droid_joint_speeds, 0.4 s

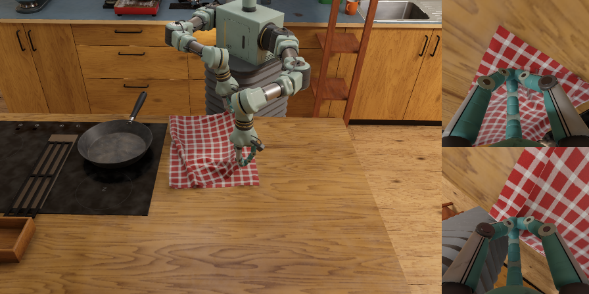R joints 97 -17 -91 76 -99 92 -79, 360 244 76, -19 19 -96, 76 -59 -27, 0, tips 0 -3 146, 3 6 146, -8 2 147. L joints 99 52 -99 56 -122 109 -10, 579 508 75, 3 4 -100, 93 36 4, 0, tips 0 5 146, 5 -3 148, -3 -8 146. Torso joints 367. Camera 1378 1223 980, -55 -57 -62, -72 69 1

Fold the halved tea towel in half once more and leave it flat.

[-0.09, -0.09, -0.04, -0.06, 0.01, -0.03, 0.03, 0.64, 0.000, 0.000, 0.000, 0.000, 0.000, 0.000, 0.000, 0.000, 0.000, -0.06, 0.00, -0.06, -0.08, 0.02, 0.04, -0.11, 0.64, 0.000, 0.000, 0.000, 0.000, 0.000, 0.000, 0.000, 0.000, 0.000, 0.000]
